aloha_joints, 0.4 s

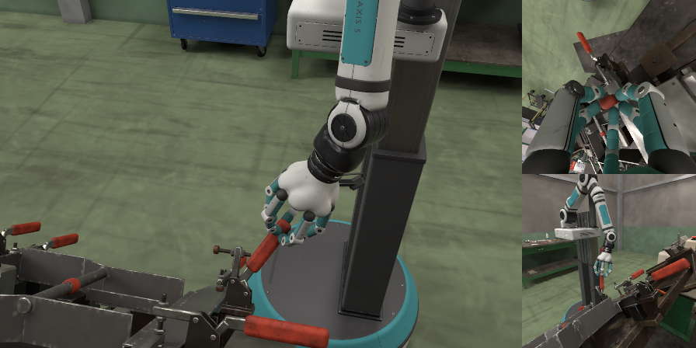R joints -95 48 112 -54 31 73, 123 478 982, 41 4 -91, 28 95 17, 25, tips 0 -25 146, 24 -4 144, 16 16 145, -1 14 140, -20 -7 146. Torso joints 905. Camera 45 1046 1603, 15 -74 -66, -98 -20 0
[-1.658, 0.840, 1.949, -0.935, 0.542, 1.267, 0.16, 0.000, -0.025, 0.146, 0.024, -0.004, 0.144, 0.016, 0.016, 0.145, -0.001, 0.014, 0.140, -0.020, -0.007, 0.146, 0.905]

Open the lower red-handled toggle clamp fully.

[-1.713, 0.709, 2.009, -0.813, 0.609, 1.186, 0.40, 0.000, -0.041, 0.147, 0.043, -0.014, 0.146, 0.024, 0.033, 0.147, -0.023, 0.033, 0.146, -0.038, -0.013, 0.146, 0.905]
